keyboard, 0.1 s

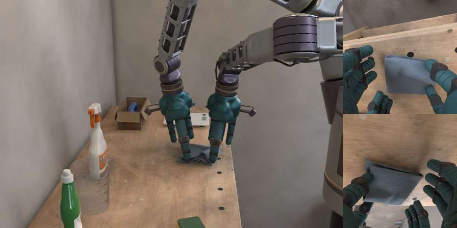R 49 653 1504, 19 98 10, -10 -9 99, 130, tips 0 -80 232, 37 78 235, 0 77 235, -37 77 234. L 179 657 1490, -9 99 13, -27 10 -96, 126, tips 0 78 232, 37 -76 234, 0 -76 234, -37 -76 234. Camera 699, 0 33 94, 100 0 0

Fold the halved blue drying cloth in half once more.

R> r1 i1 l1 x1 L> r2 s1 i1 x7 thumb 0 -2 0 index 0 2 0 middle 0 2 0 ring 0 2 0
